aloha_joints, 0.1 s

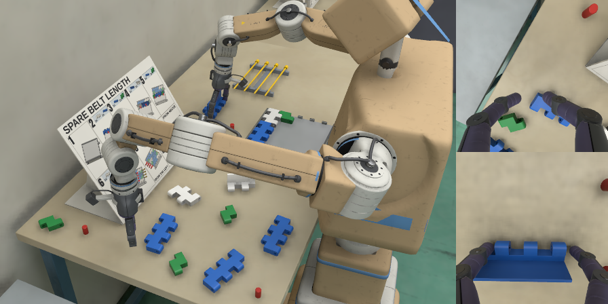R joints 94 25 -125 42 -61 23 28, 545 -395 879, 13 -1 -99, 6 100 0, 108, tips 0 -63 146, 0 62 147. L joints 106 15 -130 59 -65 31 -104, 511 278 938, 0 0 -100, 50 -86 0, 29, tips 0 23 146, 0 -23 146. Torso joints 521. Base. Camera 20 990 1830, 26 -75 -61, -94 -33 0
[1.854, 0.257, -2.275, 1.022, -1.139, 0.537, -1.822, 0.23, 0.000, 0.023, 0.146, 0.000, -0.023, 0.146, 1.636, 0.429, -2.181, 0.726, -1.058, 0.404, 0.483, 0.86, 0.000, -0.063, 0.146, 0.000, 0.062, 0.147, 0.521, 0.000, 0.000, 0.000]

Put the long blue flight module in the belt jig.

[1.854, 0.258, -2.275, 1.023, -1.139, 0.536, -1.822, 0.24, 0.000, 0.023, 0.146, 0.000, -0.023, 0.147, 1.641, 0.442, -2.171, 0.750, -1.061, 0.389, 0.488, 0.86, 0.000, -0.063, 0.146, 0.000, 0.062, 0.147, 0.521, 0.000, 0.000, 0.000]
